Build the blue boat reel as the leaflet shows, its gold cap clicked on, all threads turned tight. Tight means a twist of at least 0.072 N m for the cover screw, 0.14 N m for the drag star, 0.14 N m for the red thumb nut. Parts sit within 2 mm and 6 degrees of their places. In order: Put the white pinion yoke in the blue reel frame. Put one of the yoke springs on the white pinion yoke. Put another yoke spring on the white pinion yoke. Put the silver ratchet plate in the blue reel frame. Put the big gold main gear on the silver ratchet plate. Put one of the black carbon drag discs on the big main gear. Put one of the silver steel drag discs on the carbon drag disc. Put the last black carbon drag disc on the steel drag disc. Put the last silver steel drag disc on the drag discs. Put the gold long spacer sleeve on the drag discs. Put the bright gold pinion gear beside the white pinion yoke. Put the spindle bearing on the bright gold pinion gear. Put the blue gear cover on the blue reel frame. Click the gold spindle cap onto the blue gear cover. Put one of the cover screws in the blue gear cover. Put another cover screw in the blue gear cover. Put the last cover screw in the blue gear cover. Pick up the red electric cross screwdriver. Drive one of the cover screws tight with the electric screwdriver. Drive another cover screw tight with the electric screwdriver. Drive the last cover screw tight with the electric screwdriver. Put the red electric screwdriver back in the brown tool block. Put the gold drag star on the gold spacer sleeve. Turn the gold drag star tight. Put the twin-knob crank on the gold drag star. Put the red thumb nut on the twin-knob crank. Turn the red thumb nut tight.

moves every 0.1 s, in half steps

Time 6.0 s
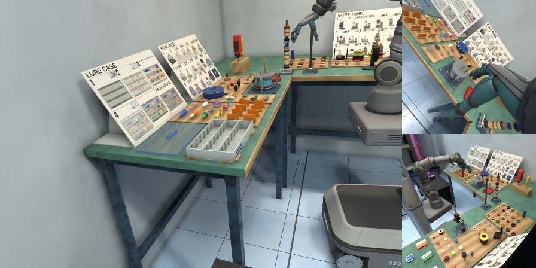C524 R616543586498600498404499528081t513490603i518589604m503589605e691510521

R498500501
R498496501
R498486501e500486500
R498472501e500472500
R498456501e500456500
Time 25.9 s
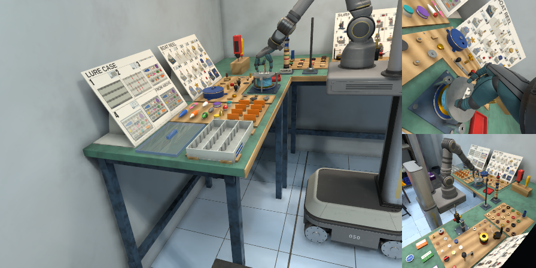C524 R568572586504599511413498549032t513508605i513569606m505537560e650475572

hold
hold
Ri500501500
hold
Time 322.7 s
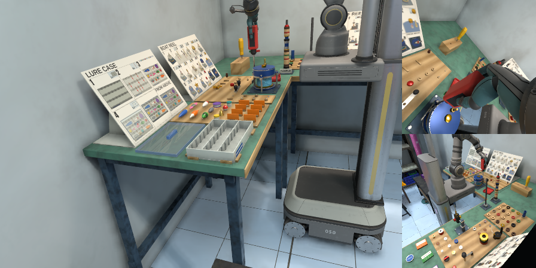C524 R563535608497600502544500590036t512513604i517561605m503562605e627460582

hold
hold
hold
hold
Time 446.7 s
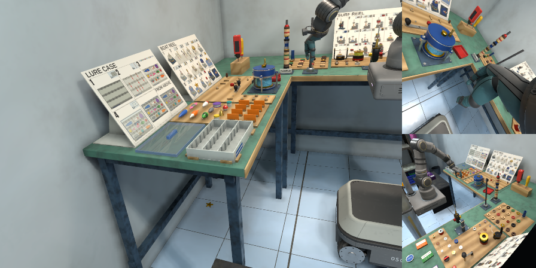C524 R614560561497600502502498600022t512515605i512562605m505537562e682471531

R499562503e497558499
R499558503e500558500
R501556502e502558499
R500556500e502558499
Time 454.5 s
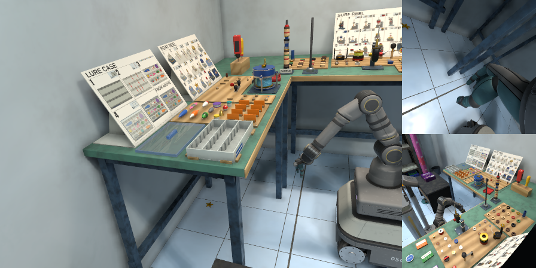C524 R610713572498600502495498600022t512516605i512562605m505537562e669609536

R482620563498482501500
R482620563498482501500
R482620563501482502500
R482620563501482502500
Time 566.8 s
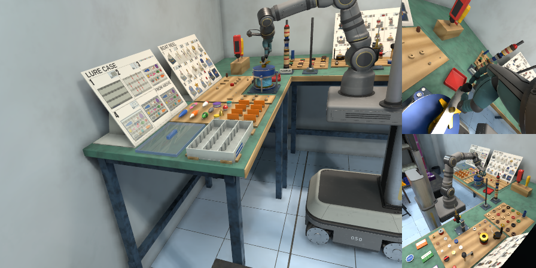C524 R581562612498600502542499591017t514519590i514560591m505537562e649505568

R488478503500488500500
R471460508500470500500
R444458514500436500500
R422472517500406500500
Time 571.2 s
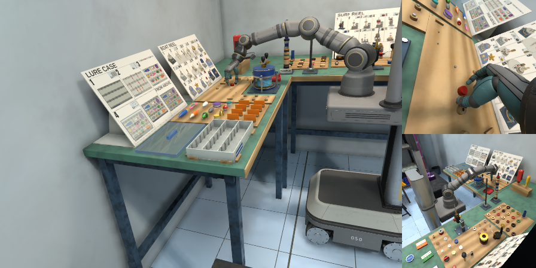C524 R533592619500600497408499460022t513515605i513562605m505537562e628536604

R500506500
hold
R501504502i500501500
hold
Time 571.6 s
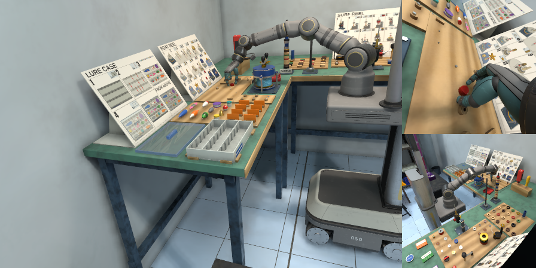C524 R533593619500600497408499460021t513516605i513562605m505537562e628536604

R501502502
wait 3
Rt500503500i500498500
Rt500506500i500495500
hold
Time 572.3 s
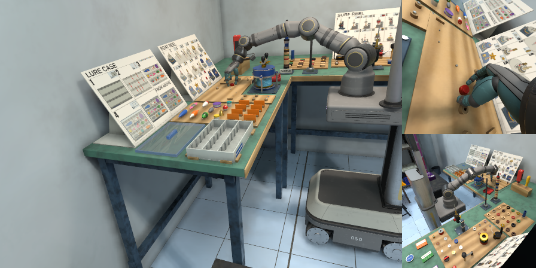C524 R533593619500600497408499460018t513518605i513561605m505537562e628536604

Rt500505500i500495500
Rt500505500i500495500
Rt500505500i500495500
Rt500504500i500495500
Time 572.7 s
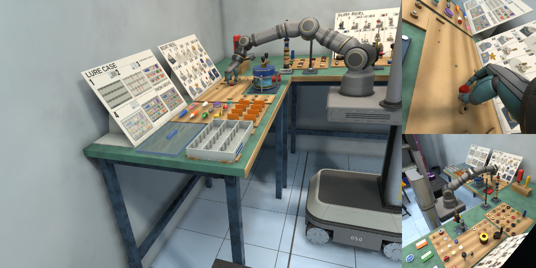C524 R533593619500600497408499460010t513524605i513555606m505537562e628536604

Rt500501500i500499500
Rt500505498i500495498m500500499
Rt500509497i501491497m500500497
Rt500510497
Ri501491498m500500497
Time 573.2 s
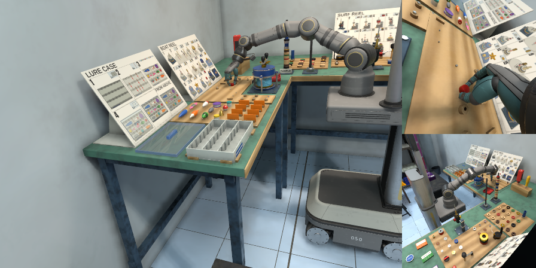C524 R533593619500600497408499460008t513525604i513554605m505537560e628536604

Rm500500497
Rt501506499i501494499
Rt501504499i501497499m500500497
hold
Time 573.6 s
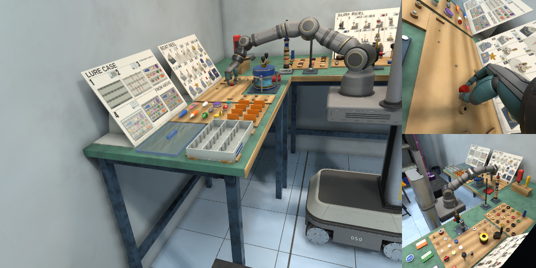C524 R533593619500600497408499460008t513525604i513554605m505537557e628536604

Rm500500499
hold
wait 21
R506476498500490500500
R514452493500476500500
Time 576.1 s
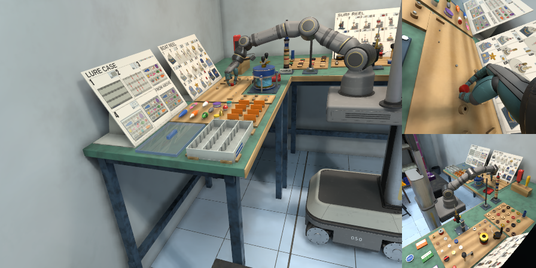C524 R533593619500600497408499460008t513525604i513555605m505537556e628536604

R532430483500446500500
R546424476500418500500
R554428473500408500500t501505499i500495499m500500501
R552438474500410500500i500494499m500501500
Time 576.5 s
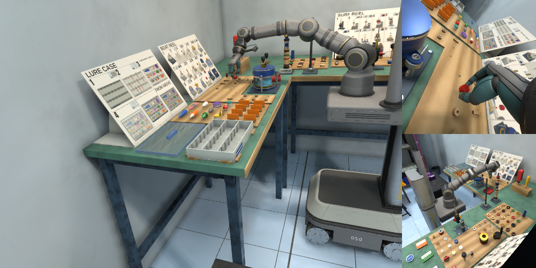C524 R539582615501600497427499431008t513525604i513555605m505537556e627538604

R549446476500416500500t502507498i501493498m500500499
R541460479499432498500t501508498i501492498m500500498e435576462
R529476485499456498500t501509498i501491498m500500498e447562466
R518490490
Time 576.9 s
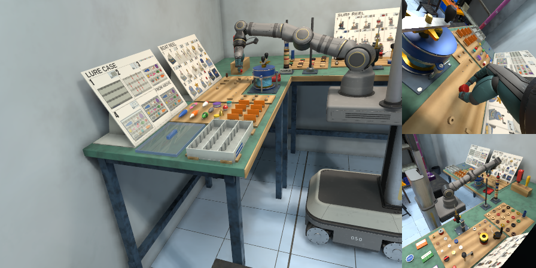C524 R545575612501600498458499409008t514525604i513554605m506537555e619547600

Rm500501498
Rt500506498i501493498
Rt500503499i501496499m499500500
Rm500499502
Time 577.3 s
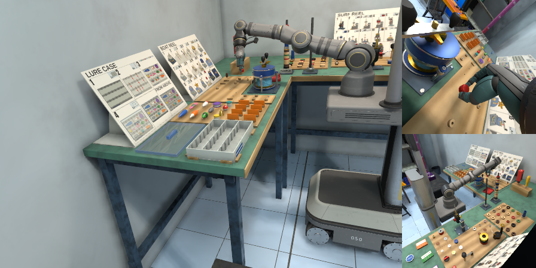C524 R546574611502600498462499408008t514525604i513554605m505538553e618549599

Ri501497499m500499503
hold
R503494501m500500502
R501484502e499486498
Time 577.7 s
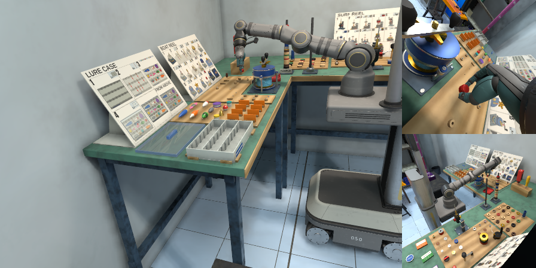C524 R547574611502600498462499408008t514525604i513554605m505537556e618549599

R501466502500500500500e499472498
R500450500e496456498
R500434500e498444497
R500428500e499436498
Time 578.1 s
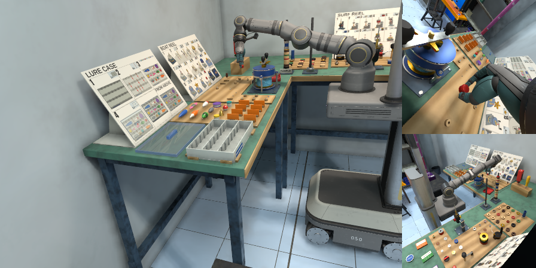C524 R547568611502600498462499408008t514525604i513554605m505537556e617544598

R500428500e499434498
R500430500e500434500
R500436500e500436500
R500436500e500436500
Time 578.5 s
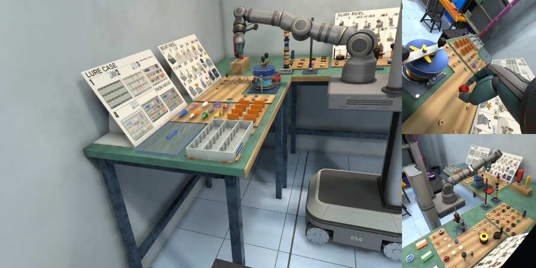C524 R547557611502600498462499408008t514525604i513554605m505537556e617533598

R500436500e500436500
R500436500e500436500
R501436502e500436500
R499442503e501438502
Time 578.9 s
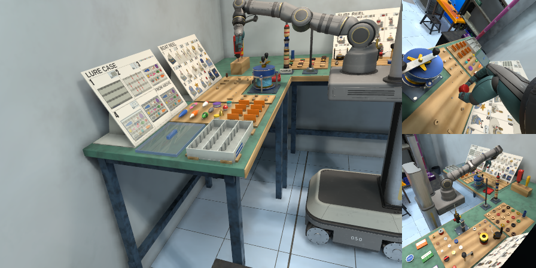C524 R547547611502600498462499408008t514525604i513554605m505537556e617523598

R499454503e501446502
R500470500e499462503
R500484500
hold
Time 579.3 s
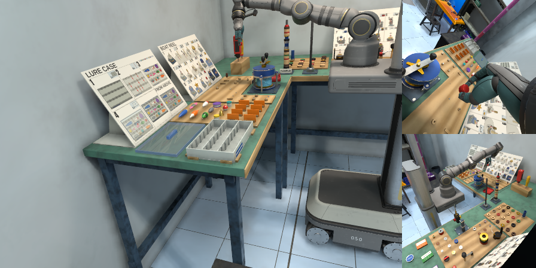C524 R547542611502600498462499408008t514525604i513554605m505537556e617517599

hold
hold
hold
B497500500
B486500500
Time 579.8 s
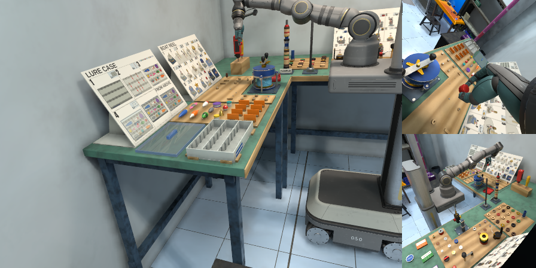C524 R547542611502600498462499408008t514525604i513554605m505537556e618516598

B471500500
B461500500
R508496497 B462500500
B474500500
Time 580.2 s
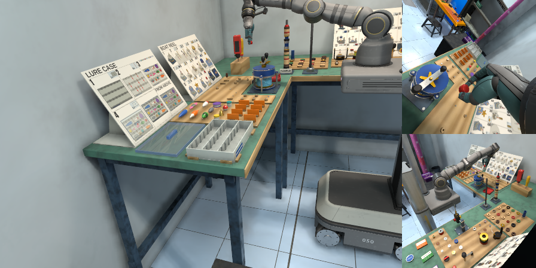C524 R560541605502600498462499408008t514525604i513554605m505537556e630516593

hold
hold
hold
hold
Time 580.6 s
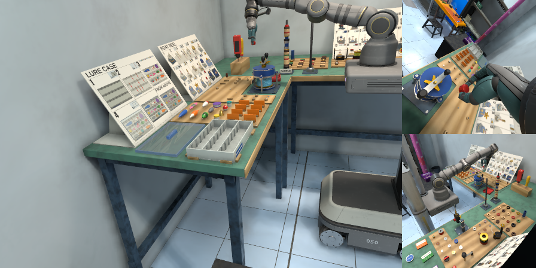C524 R561542604502600498462499408008t514525604i513554605m505537556e633516592

hold
hold
hold
R508508497
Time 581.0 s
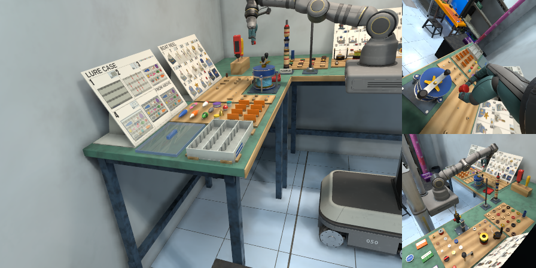C524 R562542604502600498462499408008t514525604i513554605m505537556e633516592

R519518492
R528526488500496500500
R531528486500484500500t499505499i500495499
R527526486500470500500t499506499i500494499
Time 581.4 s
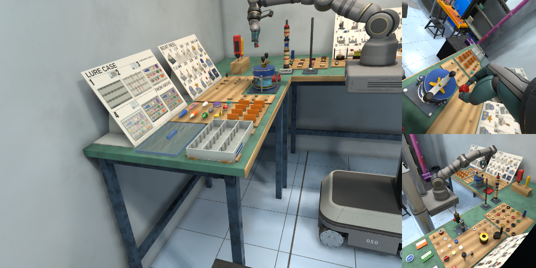C524 R565545602502600498466499406008t513525604i513554605m505537556e640505595

R524522489500460500500i501493498m500500499
R522522490500454500500
R522518490500454500500t501507498i501493498m500500498
R522518490500452500500
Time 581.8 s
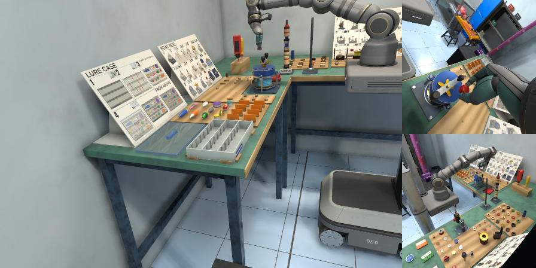C524 R569549600502600498489499401008t512525605i513553605m505537555e639508595

R522516490500452500500
R523516487500452500500i501493498m500501499
R522518490500454500500t502508498
R520522491500456500500
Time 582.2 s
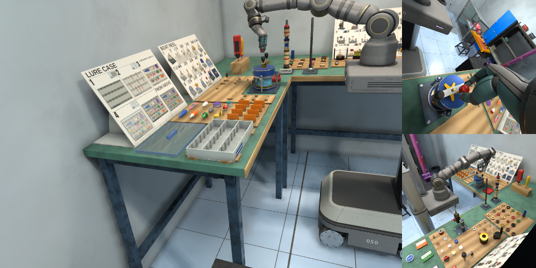C524 R573552599502600499514499401008t513525604i513553605m505538554e636510593

R515530494499464498500
R509534496499476498500m500500499
R506526498t501509498i501492498
R504516499500494500500
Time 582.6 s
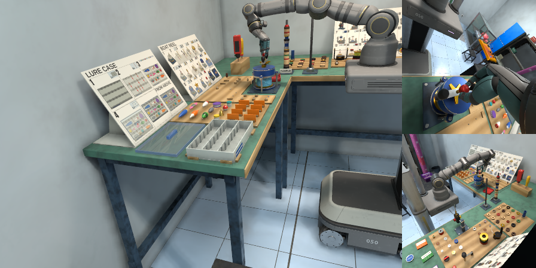C524 R575556598503600499527498404008t513525604i513553605m505538553e634513593

hold
hold
hold
Ri501491497
R500500500t501509497
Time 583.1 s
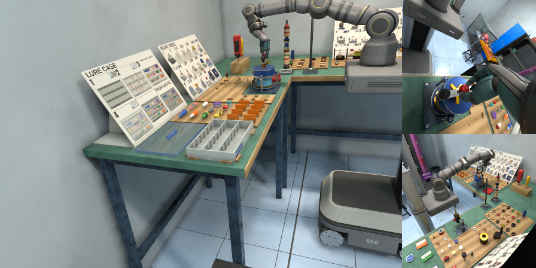C524 R575557598503600499528498404008t513525604i513554605m505538553e635513593

R500502500
R500504500
R500506500
R501506502
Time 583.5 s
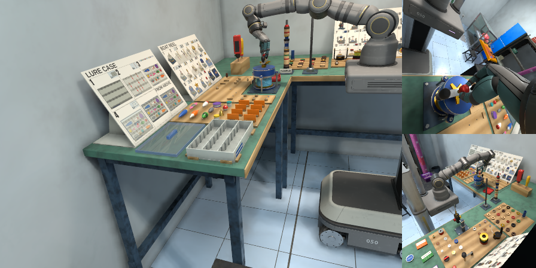C524 R575557598503600499528498404008t513525604i513553605m505538553e635513593

R501506502
hold
R500504500
R500504500
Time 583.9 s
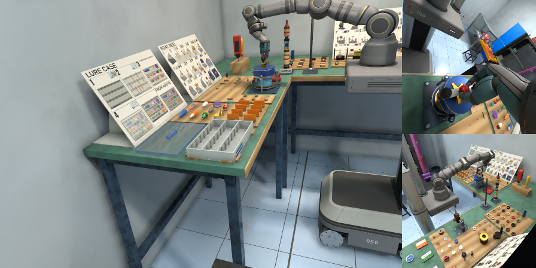C524 R575558598503600499528498404008t513525604i513553605m505538553e635513593

hold
R500504500
hold
hold
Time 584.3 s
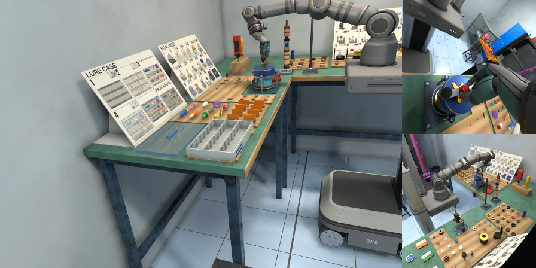C524 R575559598503600499528498404008t513525604i513553605m505538553e635513593

R501502502
R501502502
hold
hold
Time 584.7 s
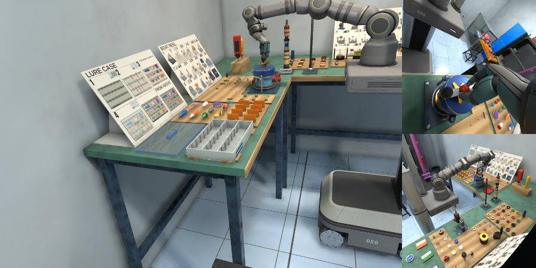C524 R575559598503600499528498404008t513525604i513553605m505538553e635513593

R500500500
R500502500
R501506502500508500500
R499506503500542500500
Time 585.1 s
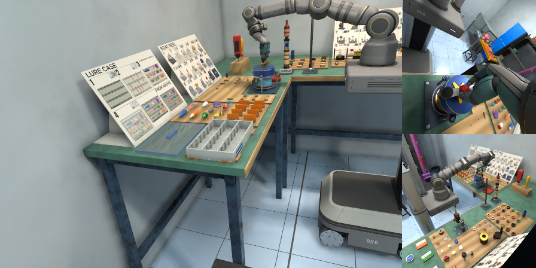C524 R575560598503600499527498404008t513525604i513553605m505538553e635513593

R499502503500584500500
R502500503500618500500
R504498502500636500500
R504498502500642500500
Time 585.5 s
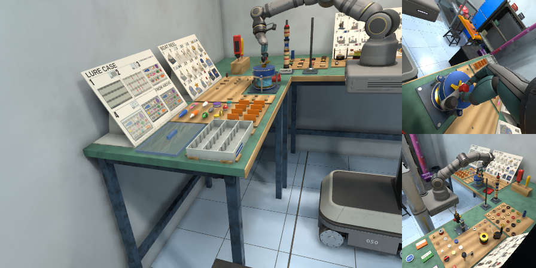C524 R574560598502600498478499403007t513526604i513553605m505538553e646499597

R504498502500646500500
R506498501498646501500
R506500501498646501500
R504500499498644501500
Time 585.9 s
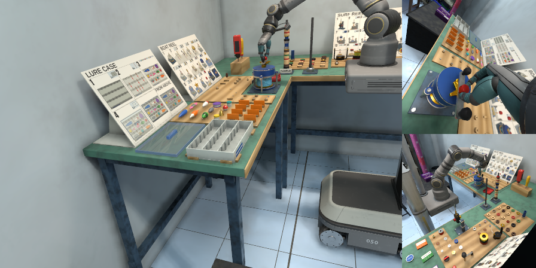C524 R573560599501600497416499446007t512525604i513553605m505538553e660483589

R504500499500640500500
R504500499500626500500
R504500499501610502500
R502500499501596502500
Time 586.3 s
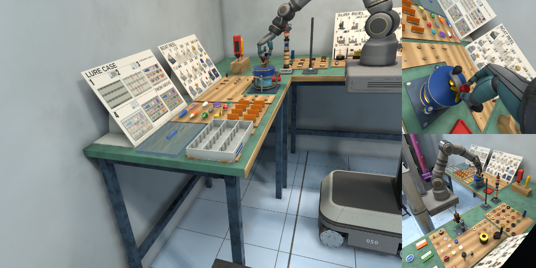C524 R573561601500600497401500514007t512527604i513554605m505538553e663475575

R501498497501590502500
R501498497501586502500
R501498497501584502500
R499500498502590499500t503507499
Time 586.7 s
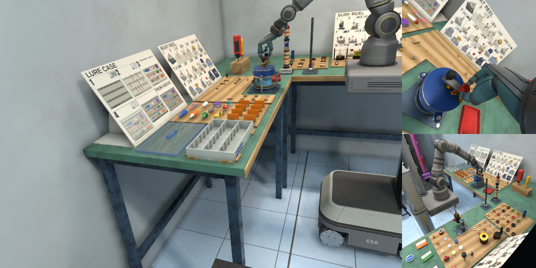C524 R574561601497600497418500557006t512527603i513555605m505538553e660474561

R499500498502606499500
R497498499503624498500
R496496498506636498500
R496496498506642498500
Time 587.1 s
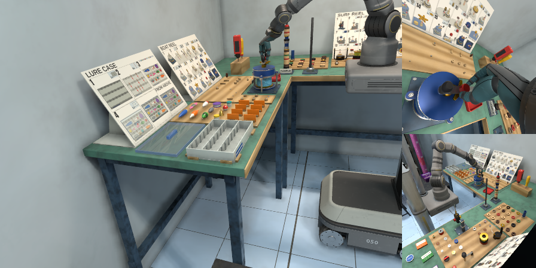C524 R575561602497600497465501594007t513527604i513554605m505538553e651479548

R496498498506644498500
R496498498503644498500
R495500496502644496500
R495500496501628497500
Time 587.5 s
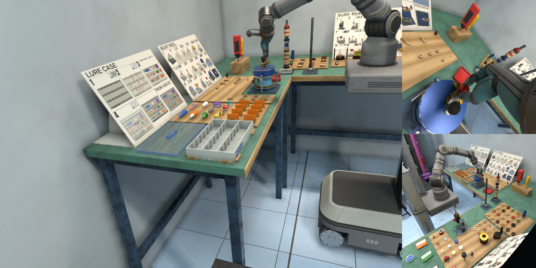C524 R576561602496600501541500591007t512526605i513553605m505538553e637493542

R498500497501588497500
hold
hold
hold
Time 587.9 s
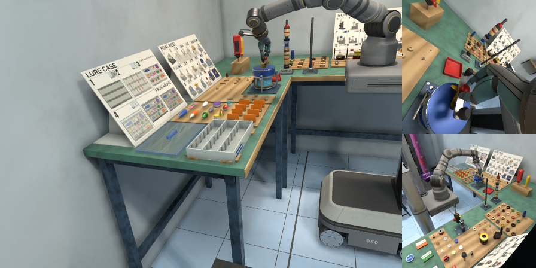C524 R576561601498600503572500570007t512526605i513554605m505538553e630501547

R499500498
hold
Rt501505499i501494499
Rt500501500i500499500
Rt500499500i500501500
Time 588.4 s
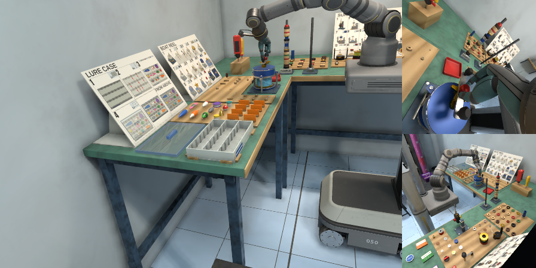C524 R576561601498600503572499569007t513526605i513555605m505538553e629502547

Rt500498500i500501500
Rt500497500i500501500
Rt500497500i500502500
Rt500497500
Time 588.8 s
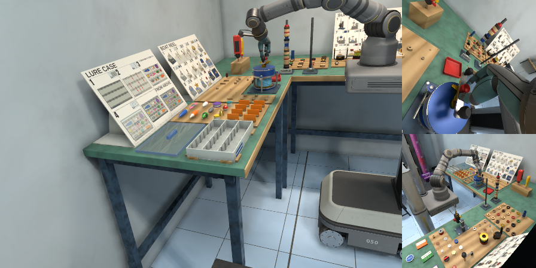C524 R576561601498600503572499570012t513523605i513557605m505538553e629502547

Ri500501499
hold
Rt500498500m500499504
hold
R501498502i500500501m500500505
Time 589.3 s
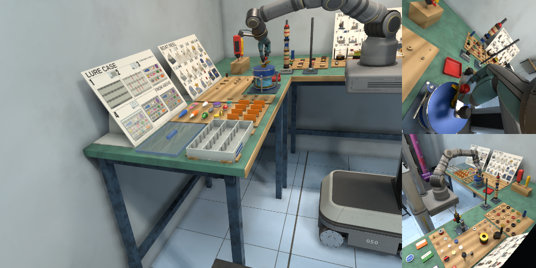C524 R576561601499600503572499570014t512521605i513558604m505537555e629502547

R501496502500484500500m500500505
R501494504500446500500m500500505
R501494504500404500500m500499503
R502494503500376500500m500500502
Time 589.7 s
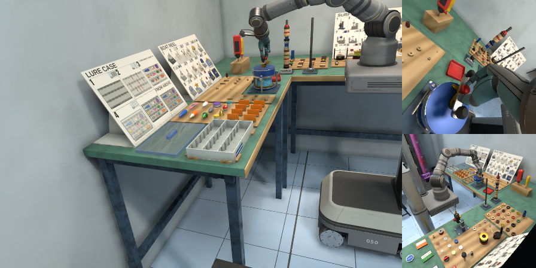C524 R576560601498600502556499583014t512521605i513558605m505536561e633497544

R503498501500362500500
R502500499502358499500m500500501
R502502499500356500500
R501502497500356500500
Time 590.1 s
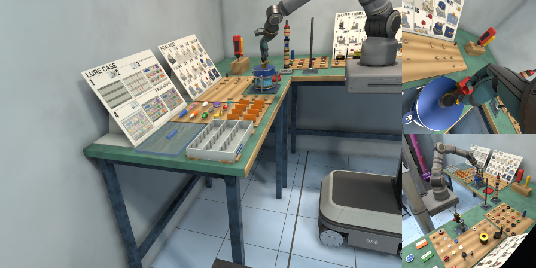C524 R574560602497600500485499599014t512520605i513558605m506536562e647483544

R502502499498362501500
R502498499499378503500
R501496502501394504500
R499492503502406503500
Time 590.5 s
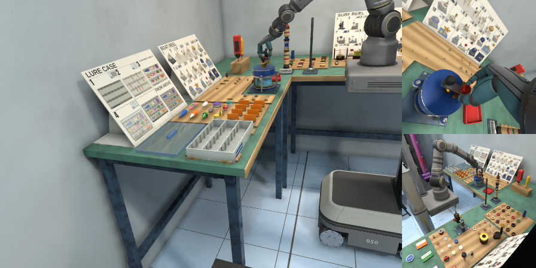C524 R573561601499600497426501567014t512520605i513558605m506536562e657475557

R499494503502410503500
R498494504501412502500
R498492504499412503500
R497492502497400502500
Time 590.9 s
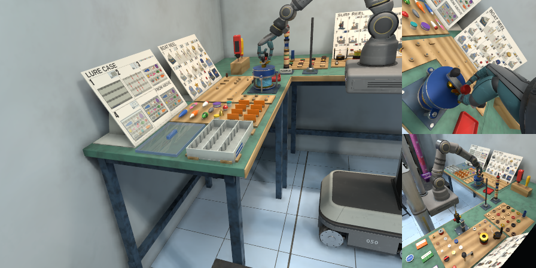C524 R573561600500600499403500526014t512520605i513558605m506536562e662475570

R497492502495384503500
R497494502495370503500
R497494502495360503500
R498494501495356503500
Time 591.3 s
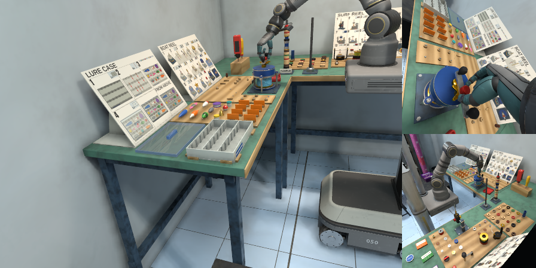C524 R573560599501600499407501463014t512520605i513558605m506536562e661480585

R499496503495356503500
R501498504496356501500
R503500505497358499500
R502502503499358498500
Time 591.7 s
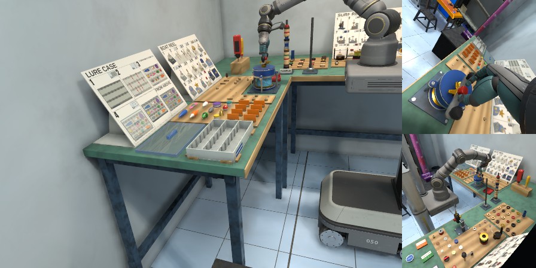C524 R573560597501600499460499408015t512520605i513558605m506536562e651494596

R502502503499358498500
R504504502498388497500
R504504502498430497500t500502500i500498500
Rt500506500i500495500
